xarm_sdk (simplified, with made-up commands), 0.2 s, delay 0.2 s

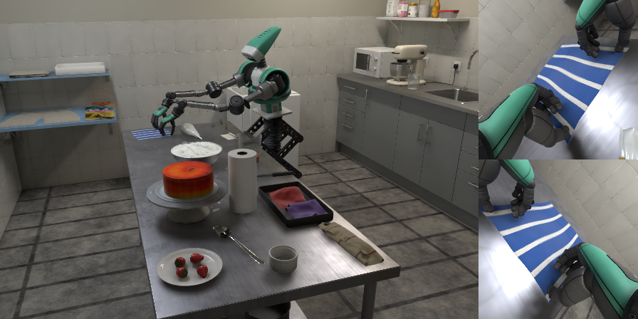R 742 -101 856, 3 1 -100, 90 43 3, 32, tips 15 23 124, 21 70 126, 4 70 125, -12 71 122, -27 73 109. L 726 76 856, 3 -1 -100, -94 35 -3, 32, tips 15 -23 124, 21 -70 125, 4 -71 125, -12 -71 121, -28 -73 109. Base. Camera 1143 2637 1594, -31 -89 -34, -94 33 -1
right.set_servo_cartesian([741.5, -101.3, 856.0, 178.2, 0.2, 115.7])
right.set_gripper_position(284)
right.move_thumb(14.9, 23.3, 124.3)
right.move_index(21.0, 70.4, 125.6)
right.move_middle(4.0, 70.3, 125.4)
right.move_ring(-12.3, 71.2, 121.8)
right.move_little(-27.5, 72.9, 109.2)
left.set_servo_cartesian([725.6, 75.8, 856.1, -178.1, -0.1, -110.4])
left.set_gripper_position(281)
left.move_thumb(15.1, -23.5, 124.2)
left.move_index(21.2, -69.8, 125.3)
left.move_middle(4.0, -70.7, 125.3)
left.move_ring(-12.1, -70.7, 121.1)
left.move_little(-27.7, -72.9, 109.0)
base.move(0.0, 0.0, 0.0)

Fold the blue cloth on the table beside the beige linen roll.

right.set_servo_cartesian([741.6, -101.5, 851.5, 178.2, 0.2, 115.7])
right.set_gripper_position(285)
right.move_thumb(15.3, 23.2, 124.4)
right.move_index(21.0, 70.6, 124.9)
right.move_ring(-12.3, 70.6, 121.9)
right.move_little(-27.4, 72.8, 109.2)
left.set_servo_cartesian([725.9, 75.8, 852.0, -178.1, -0.1, -110.4])
left.set_gripper_position(286)
left.move_thumb(15.0, -23.5, 124.7)
left.move_index(21.1, -70.0, 125.4)
left.move_little(-27.7, -72.7, 109.0)
base.move(0.0, -0.2, 0.0)
